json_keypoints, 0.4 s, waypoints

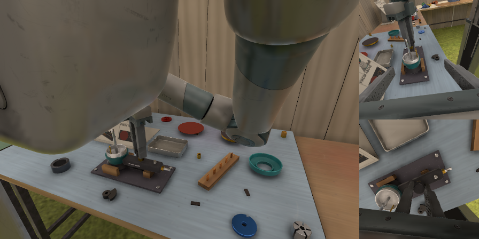R 308 89 90, 0 0 -100, -53 -85 1, 26. L 272 307 129, 0 -91 -41, -100 0 0, 128. Base. Camera -105 -228 431, 83 36 -42, 38 -92 -2
{"right": {"points": [308.5, 89.2, 210.2, 320.1, 108.1, 90.1, 295.8, 69.2, 90.3]}, "left": {"points": [271.8, 417.0, 177.9, 197.9, 307.4, 129.1, 345.9, 307.3, 129.4]}, "base": [0.0, 0.0, 0.000]}

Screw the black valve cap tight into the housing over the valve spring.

{"right": {"points": [308.9, 89.6, 210.4, 324.4, 114.7, 90.2, 292.2, 63.1, 90.6]}, "left": {"points": [272.1, 417.0, 177.9, 198.1, 307.4, 129.0, 346.1, 307.3, 129.3]}, "base": [0.1, 0.2, 0.000]}
